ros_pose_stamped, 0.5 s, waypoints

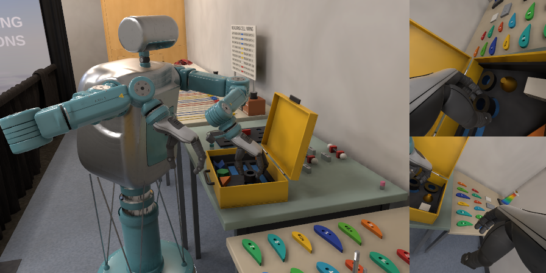R 427 -336 981, 0 0 -100, 100 0 0, 58, tips 15 10 125, 21 83 125, 4 82 125. L 528 -75 858, 0 10 -99, -100 -3 0, 36, tips 14 -19 124, 21 -70 126, 4 -69 125. Base. Camera 822 -1072 1347, -39 86 -33, 92 40 -5
right_pose: {position: {x: 0.4267, y: -0.3357, z: 0.9808}, orientation: {x: -0.706, y: -0.708, z: -0.003, w: 0.000}}
right_gripper: {position: 0.0577}
right_thumb: {thumb_x: 0.0152, thumb_y: 0.0101, thumb_z: 0.1246}
right_index: {index_x: 0.0211, index_y: 0.0830, index_z: 0.1254}
right_middle: {middle_x: 0.0040, middle_y: 0.0825, middle_z: 0.1254}
left_pose: {position: {x: 0.5276, y: -0.0746, z: 0.8584}, orientation: {x: -0.716, y: 0.696, z: 0.036, w: 0.036}}
left_gripper: {position: 0.0359}
left_thumb: {thumb_x: 0.0144, thumb_y: -0.0187, thumb_z: 0.1243}
left_index: {index_x: 0.0211, index_y: -0.0701, index_z: 0.1255}
left_middle: {middle_x: 0.0039, middle_y: -0.0691, middle_z: 0.1252}
base: {forward: 0.0000, left: 0.0000, turn_left: 0.000}

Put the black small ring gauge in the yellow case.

right_pose: {position: {x: 0.4266, y: -0.3355, z: 0.9808}, orientation: {x: -0.705, y: -0.709, z: -0.003, w: 0.000}}
right_gripper: {position: 0.0575}
right_thumb: {thumb_x: 0.0147, thumb_y: 0.0097, thumb_z: 0.1246}
right_index: {index_x: 0.0211, index_y: 0.0825, index_z: 0.1254}
right_middle: {middle_x: 0.0041, middle_y: 0.0827, middle_z: 0.1255}
left_pose: {position: {x: 0.5297, y: -0.0741, z: 0.8470}, orientation: {x: -0.713, y: 0.699, z: 0.032, w: 0.039}}
left_gripper: {position: 0.0210}
left_thumb: {thumb_x: 0.0159, thumb_y: -0.0403, thumb_z: 0.1195}
left_index: {index_x: 0.0207, index_y: -0.0552, index_z: 0.1216}
left_middle: {middle_x: 0.0042, middle_y: -0.0628, middle_z: 0.1231}
base: {forward: 0.0000, left: -0.0003, turn_left: 0.000}
